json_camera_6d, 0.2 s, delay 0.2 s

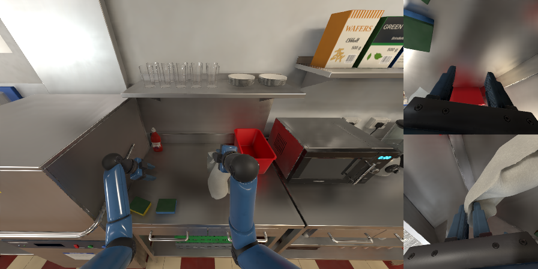R 77 84 587, -17 -3 99, -11 99 1, 14. L -270 209 733, 44 43 79, -31 -75 58, 56. Camera 774, 0 -82 -58
{"right": {"position": [0.077, 0.084, 0.587], "rotation": [0.979, 0.108, 0.172, -0.112, 0.994, 0.012], "gripper": 0.014}, "left": {"position": [-0.270, 0.209, 0.733], "rotation": [-0.841, 0.505, 0.196, -0.314, -0.750, 0.582], "gripper": 0.056}}

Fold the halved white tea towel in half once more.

{"right": {"position": [0.076, 0.133, 0.634], "rotation": [0.988, -0.019, 0.152, 0.037, 0.992, -0.117], "gripper": 0.009}, "left": {"position": [-0.270, 0.209, 0.733], "rotation": [-0.841, 0.505, 0.196, -0.314, -0.750, 0.582], "gripper": 0.056}}
